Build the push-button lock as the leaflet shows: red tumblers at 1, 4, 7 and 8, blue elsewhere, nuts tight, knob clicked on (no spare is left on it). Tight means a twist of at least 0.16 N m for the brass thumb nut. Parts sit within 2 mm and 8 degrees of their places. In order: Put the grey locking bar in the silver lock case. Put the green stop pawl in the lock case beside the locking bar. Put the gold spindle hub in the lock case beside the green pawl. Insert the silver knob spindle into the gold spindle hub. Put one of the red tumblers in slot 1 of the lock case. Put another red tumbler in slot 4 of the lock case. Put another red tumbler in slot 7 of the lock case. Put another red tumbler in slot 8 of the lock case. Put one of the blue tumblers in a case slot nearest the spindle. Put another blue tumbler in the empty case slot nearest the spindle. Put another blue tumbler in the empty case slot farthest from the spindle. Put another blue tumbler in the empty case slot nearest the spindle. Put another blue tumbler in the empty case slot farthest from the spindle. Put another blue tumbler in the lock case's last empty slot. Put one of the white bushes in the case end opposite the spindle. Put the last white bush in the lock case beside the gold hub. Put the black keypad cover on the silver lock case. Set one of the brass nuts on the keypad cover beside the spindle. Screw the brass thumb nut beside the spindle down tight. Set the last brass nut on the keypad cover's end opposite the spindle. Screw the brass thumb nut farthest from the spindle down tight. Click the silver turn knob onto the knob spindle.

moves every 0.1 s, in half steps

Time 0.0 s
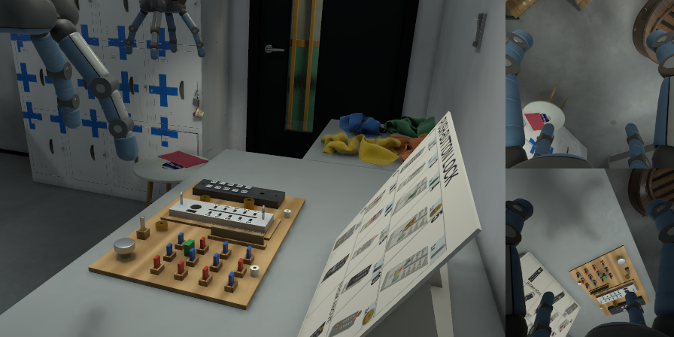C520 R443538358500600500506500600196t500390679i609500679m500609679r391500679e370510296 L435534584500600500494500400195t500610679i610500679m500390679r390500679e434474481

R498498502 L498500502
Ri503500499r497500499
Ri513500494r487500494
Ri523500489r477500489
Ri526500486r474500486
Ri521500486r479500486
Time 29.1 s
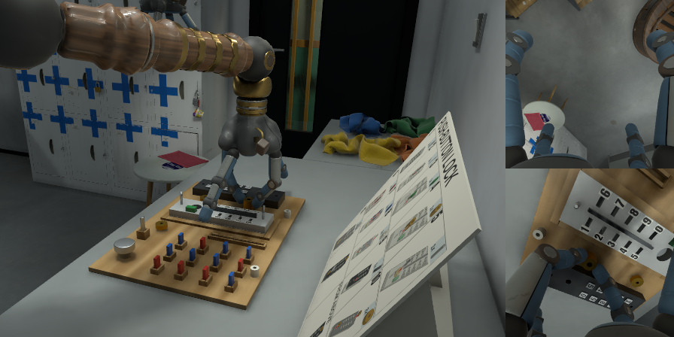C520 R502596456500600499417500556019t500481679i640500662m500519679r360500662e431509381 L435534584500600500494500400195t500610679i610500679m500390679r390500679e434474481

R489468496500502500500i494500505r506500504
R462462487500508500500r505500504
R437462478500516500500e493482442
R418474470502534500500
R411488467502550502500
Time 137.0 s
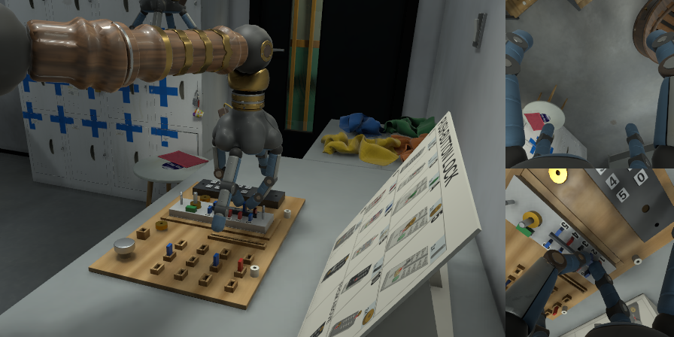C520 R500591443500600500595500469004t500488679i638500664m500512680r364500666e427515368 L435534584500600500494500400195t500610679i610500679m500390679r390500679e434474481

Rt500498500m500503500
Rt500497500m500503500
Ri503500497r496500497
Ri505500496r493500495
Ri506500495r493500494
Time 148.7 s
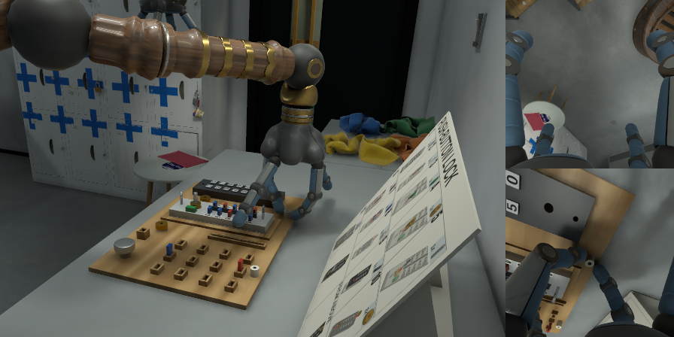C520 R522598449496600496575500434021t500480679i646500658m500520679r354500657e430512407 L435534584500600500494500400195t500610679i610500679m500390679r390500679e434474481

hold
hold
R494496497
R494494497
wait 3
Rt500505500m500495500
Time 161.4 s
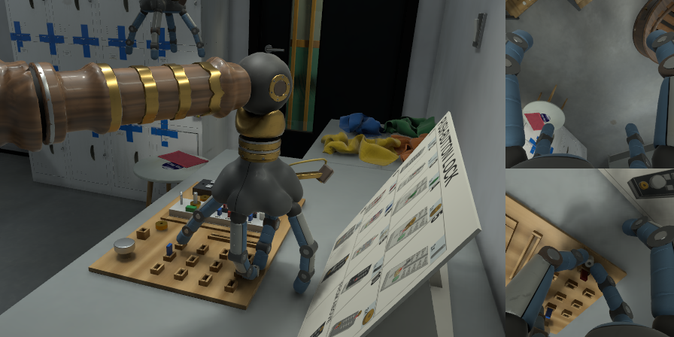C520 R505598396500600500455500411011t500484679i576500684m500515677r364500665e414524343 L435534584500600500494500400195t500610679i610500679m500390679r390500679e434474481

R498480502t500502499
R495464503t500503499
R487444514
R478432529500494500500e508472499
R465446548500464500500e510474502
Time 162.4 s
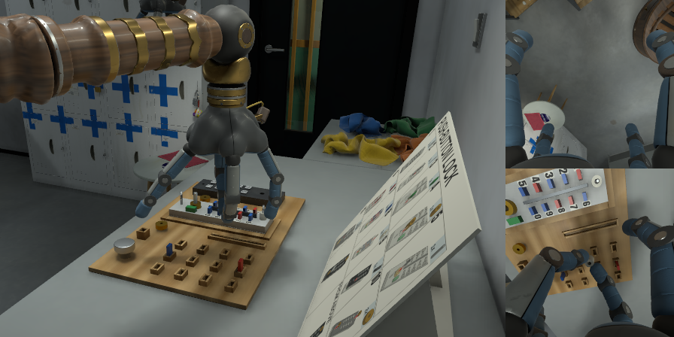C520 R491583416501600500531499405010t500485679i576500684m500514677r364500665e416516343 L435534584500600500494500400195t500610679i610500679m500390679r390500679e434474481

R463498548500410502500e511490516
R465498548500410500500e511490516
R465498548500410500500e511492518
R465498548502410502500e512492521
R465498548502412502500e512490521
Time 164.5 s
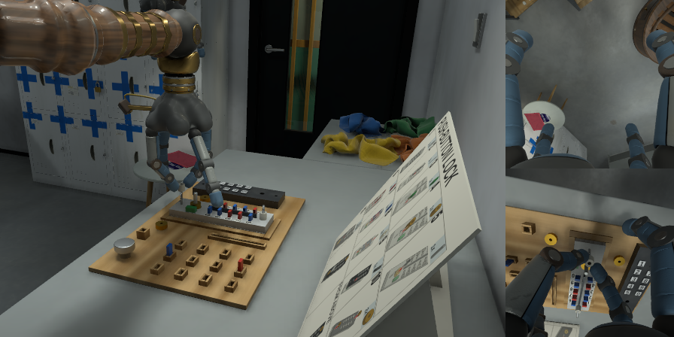C520 R468585450499600499581501559010t500485679i576500684m500514677r364500665e424510356 L435534584500600500494500400195t500610679i610500679m500390679r390500679e434474481

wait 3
R496498497
R497500495
R498500498
hold
hold
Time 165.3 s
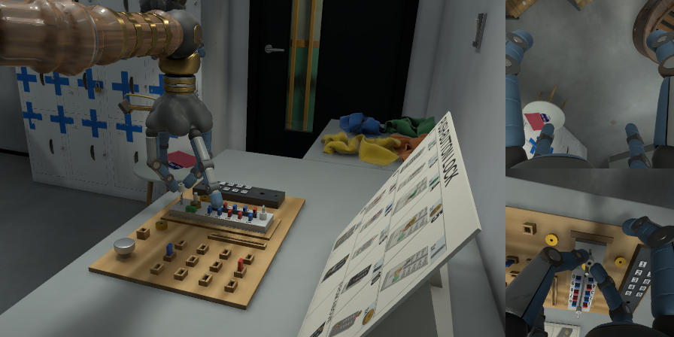C520 R468586450499600499581502559010t500485679i576500684m500514677r364500665e424510356 L435534584500600500494500400195t500610679i610500679m500390679r390500679e434474481

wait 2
R498500500
R498502500
R498502500
hold
R496500499
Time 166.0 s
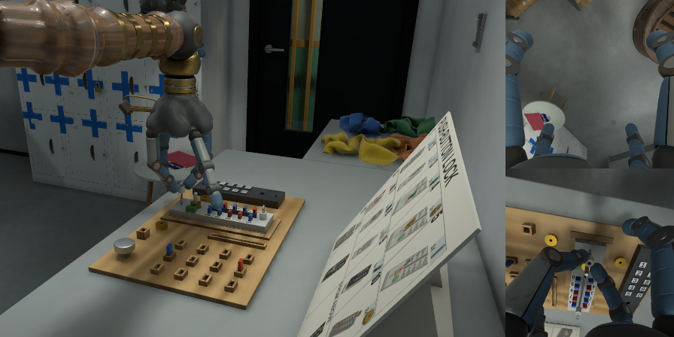C520 R468586450499600499581502559010t500485679i576500684m500514677r364500665e424511356 L435534584500600500494500400195t500610679i610500679m500390679r390500679e434474481

hold
hold
R498506500
R498514500
R498520500
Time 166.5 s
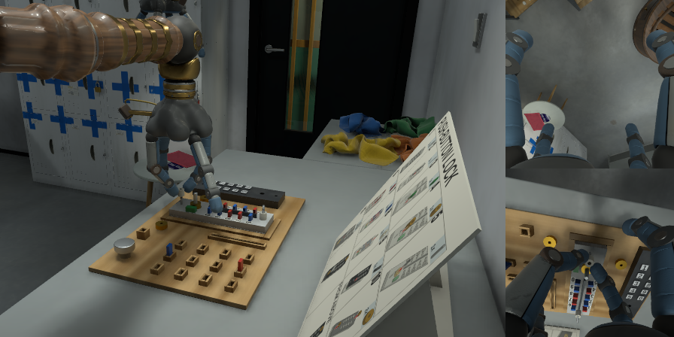C520 R467589450499600499581502559010t500485679i576500684m500514677r364500665e424512356 L435534584500600500494500400195t500610679i610500679m500390679r390500679e434474481

R498520500
R498518500
R498516498
hold
R498502500
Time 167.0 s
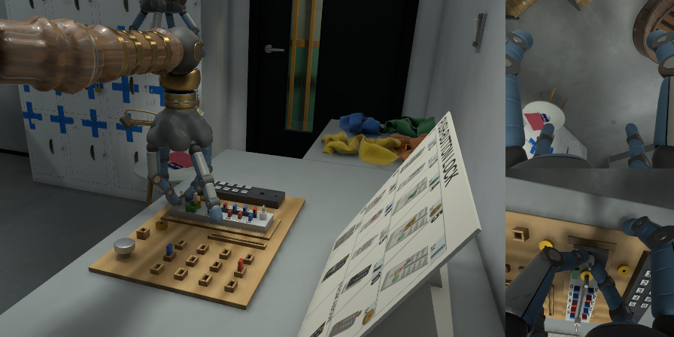C520 R468593450499600499581502559010t500485679i576500684m500514677r364500665e423515357 L435534584500600500494500400195t500610679i610500679m500390679r390500679e434474481

hold
hold
Rm500498499
Rt500501500m500499500
Rt500499500m500501500
Rt500499500m500501500
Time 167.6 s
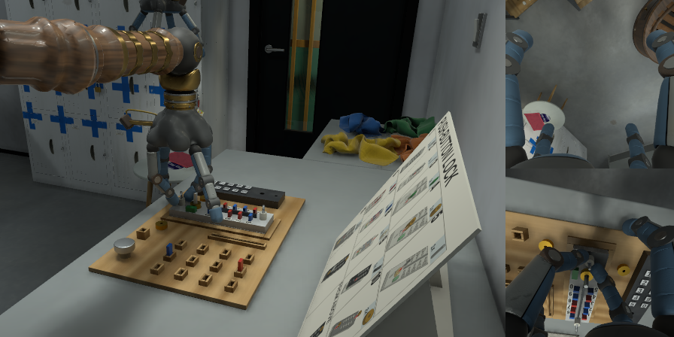C520 R468593450499600499581502559011t500484680i576500684m500515678r364500665e423515357 L435534584500600500494500400195t500610679i610500679m500390679r390500679e434474481

Rt500498500m500502500
Rt500497500m500503500
Rt500493499i519500498m500507500r497500498
Rt500488499i537500493m500513501r494500495
Rt500485499i546500488m500517501r493500494
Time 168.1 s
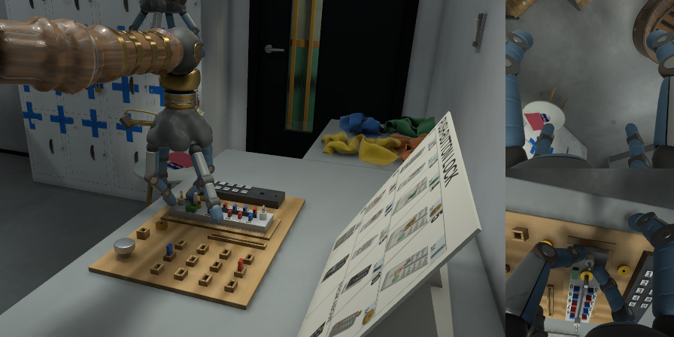C520 R468593450499600499581502559026t500476679i593500683m500522677r361500663e423515357 L435534584500600500494500400195t500610679i610500679m500390679r390500679e434474481

Rt500484500i542500483m500519501r494500495
Rt500486500i532500482m500516501
Ri519500487m500509501r498500498
Ri512500491r499500499
Ri507500494m500501500
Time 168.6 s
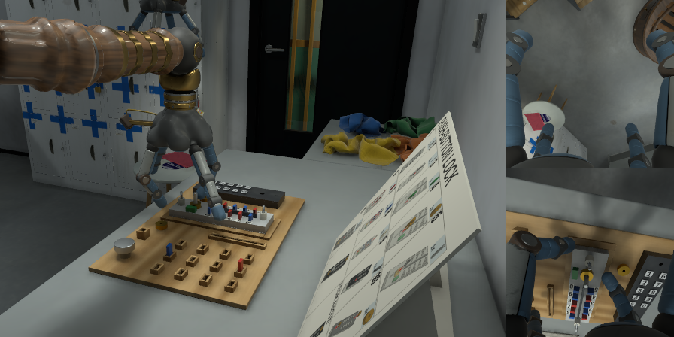C520 R468593450499600499581502559065t500457679i641500661m500542679r355500658e423515357 L435534584500600500494500400195t500610679i610500679m500390679r390500679e434474481

R498496500m500501500
R502486502500502500500i502500498
R507478507500510500500e508486514
R517484515500536500500e511492527
R526492523498562500500i501500500e511508539
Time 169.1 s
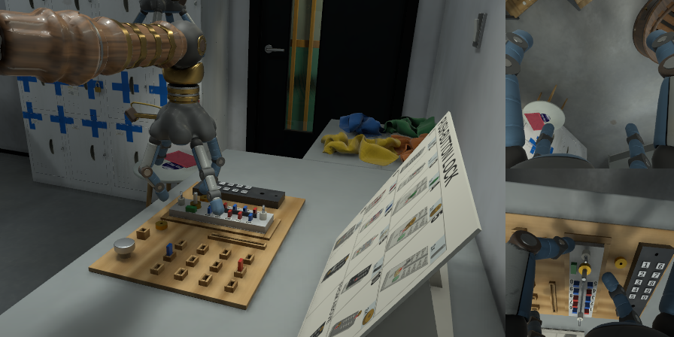C520 R470590452498600499587502548066t500457679i645500658m500543679r354500657e425513359 L435534584500600500494500400195t500610679i610500679m500390679r390500679e434474481

R530498526498578500500e510514543
R528498524500582500500e509512538
R525500521500584498500e506510532
R523500520498584498500
R523498520498584498500
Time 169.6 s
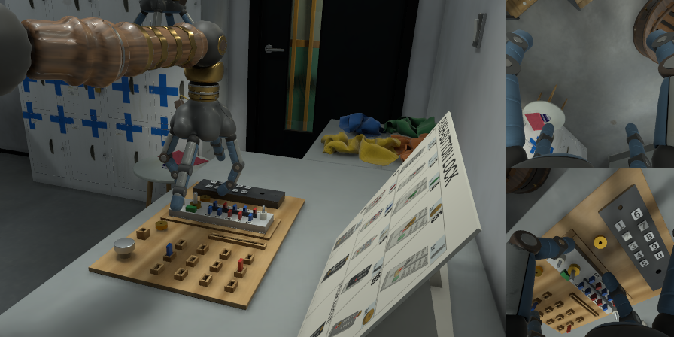C520 R478590458497600499596502473066t500457679i646500657m500543679r354500657e427516369 L435534584500600500494500400195t500610679i610500679m500390679r390500679e434474481

R523498520500584498500e504512531
R521498518500586498500e505508529
R521498518499586496500e504508531
R523498520499584496500e504510535
R522498522500584498500e505508540
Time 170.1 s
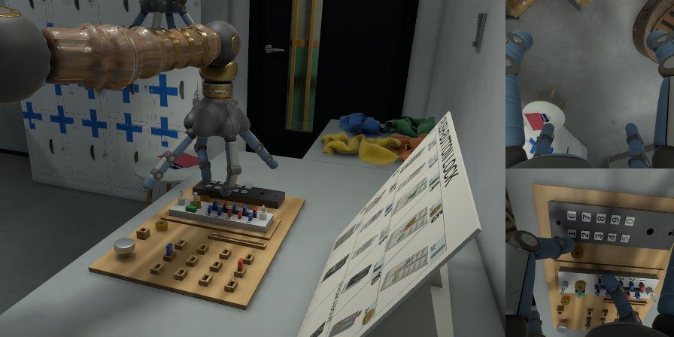C520 R485590464498600500545501411066t500457679i646500658m500543679r354500657e428518377 L435534584500600500494500400195t500610679i610500679m500390679r390500679e434474481

R525498521500584498500
R526498523499582496500
R530500526498576498500
R530504526498564498500e504498554
R521510520498536498500
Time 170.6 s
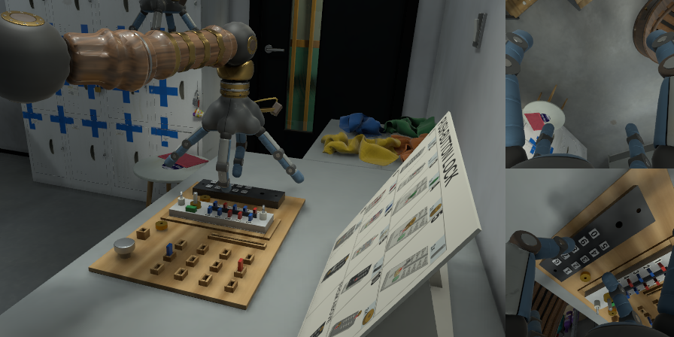C520 R493591471499600499473499404066t500457679i646500658m500543679r354500657e429520389 L435534584500600500494500400195t500610679i610500679m500390679r390500679e434474481

R512514512501512496500
R505510505
hold
hold
hold
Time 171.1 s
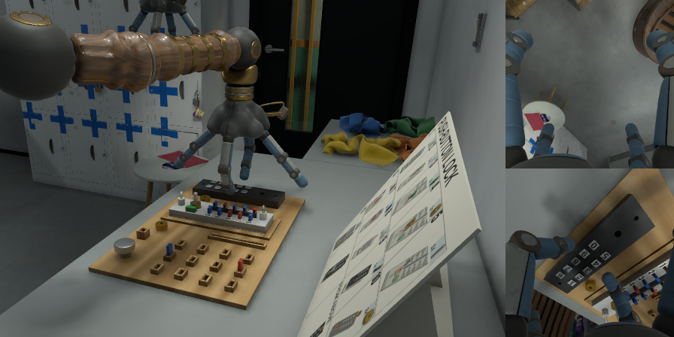C520 R495593473500600500468500405066t500457679i646500658m500543679r354500657e429520392 L435534584500600500494500400195t500610679i610500679m500390679r390500679e434474481

R498512498500498500500
R498524498
R496524497
R496516497
R498508498
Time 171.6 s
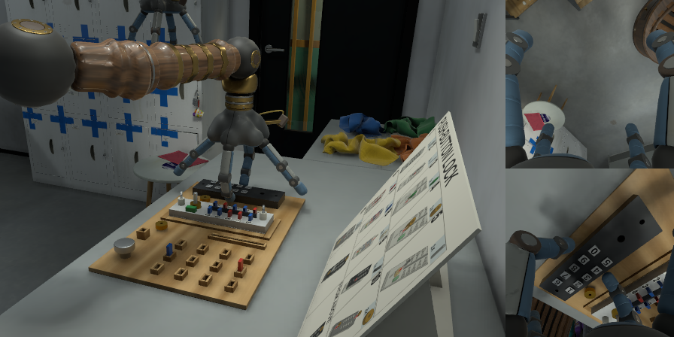C520 R495598473500600500469499405066t500457679i646500658m500543679r354500657e428523393 L435534584500600500494500400195t500610679i610500679m500390679r390500679e434474481

hold
hold
R496498497
Rt500502500m500497500
Rt500505500m500495500
Rm500495500
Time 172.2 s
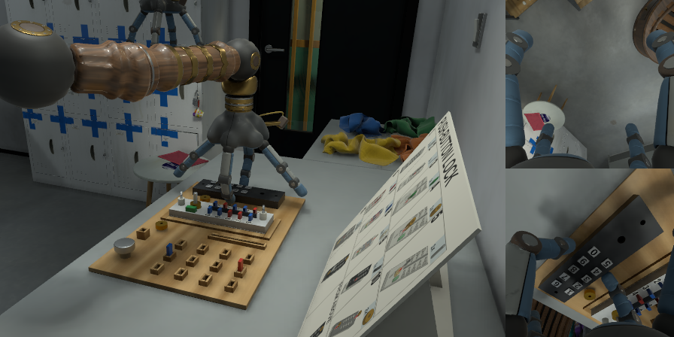C520 R495598473500600500469500405062t500459679i646500658m500540679r354500657e428523393 L435534584500600500494500400195t500610679i610500679m500390679r390500679e434474481

Rt500505500m500495500
Rt500505500m500495500
Rt500501500m500499500
Rt500504498i499500501m500493497r502500502
Rt500508496i495500505m500486494r507500506
Rt500511495i491500507m500483492r508500506
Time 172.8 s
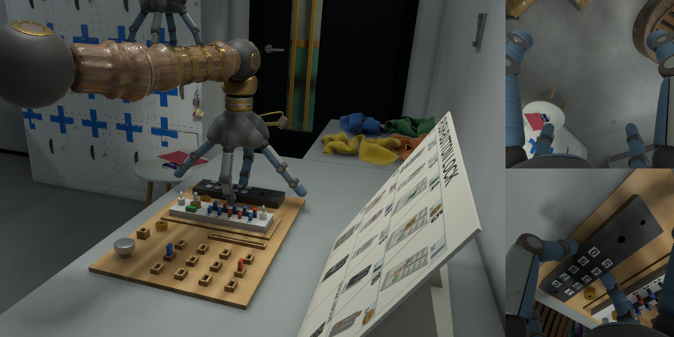C520 R495598473500600500469500405054t500463679i645500659m500537679r356500660e428523393 L435534584500600500494500400195t500610679i610500679m500390679r390500679e434474481

Ri492500507m500484493r508500506
Ri492500506m500483493r508500506
Ri492500506r508500505
Ri492500506r508500505
Ri492500505r508500505
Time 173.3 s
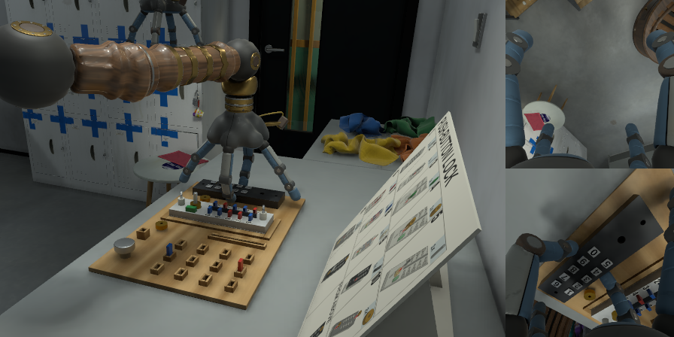C520 R495598473500600500469500405053t500464678i632500669m500536678r370500669e428523393 L435534584500600500494500400195t500610679i610500679m500390679r390500679e434474481

Ri495500503r508500505
Ri498500501r508500505
Ri496500502r509500504
hold
Ri496500502r505500502
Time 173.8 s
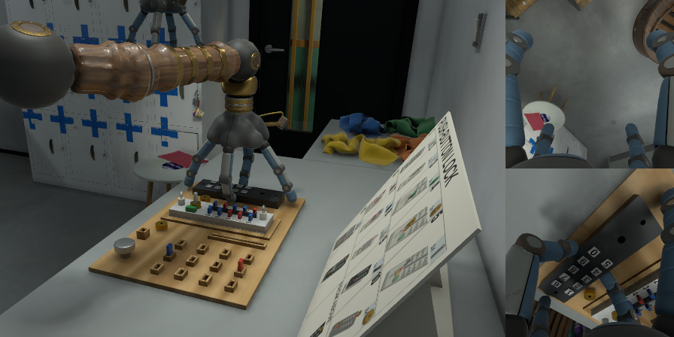C520 R495598473500600500469500405053t500464678i624500674m500536678r382500676e428523393 L435534584500600500494500400195t500610679i610500679m500390679r390500679e434474481

Ri496500502
hold
R498486498t500511496i496500502
R498472498
R496452489e508474491
R492430476
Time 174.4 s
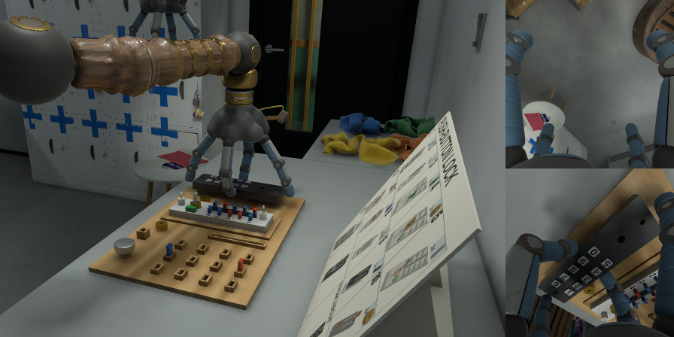C520 R495593472500600500469500405053t500464679i619500676m500536678r384500677e429520391 L435535584500600500494500400195t500610679i610500679m500390679r390500679e434474481

R492428466500484500500
R490450464500454502500
R490472466500430502500e501482472
R493484470500420500500e502482476
R495490475500416500500e501488482
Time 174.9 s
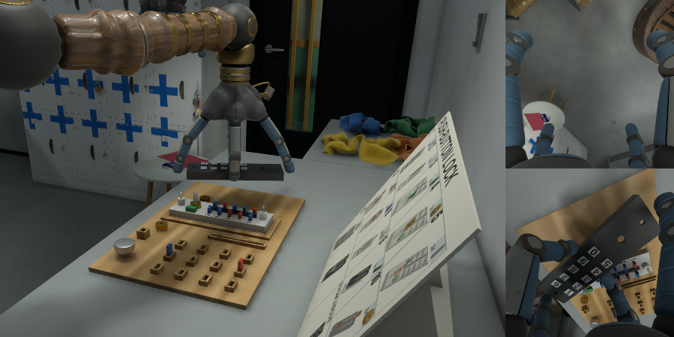C520 R493582463500600500515500401053t500464679i619500676m500536678r384500677e429514380 L435534584500600500494500400195t500610679i610500679m500390679r390500679e434474481

R492492476500414502500e501488484
R492494476500414502500e501490486
R494494479500416500500e501488486
R494496479500416500500e499488484
R494496479500414500500e499494486
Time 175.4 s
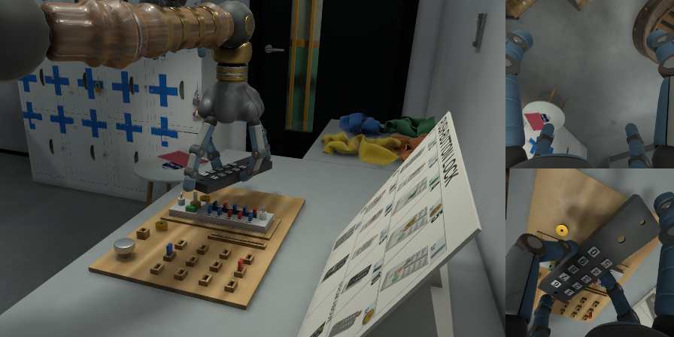C520 R492581458501600500583499444053t500464679i619500676m500536678r384500677e429511374 L435534584500600500494500400195t500610679i610500679m500390679r390500679e434474481

R494496479500414502500e498494487
R493498480500416502500e500490490
R494496479500416500500e499490486
R494496479500416500500e499490486
R494496479500416502500t500511495i498500500m500484494e498496489
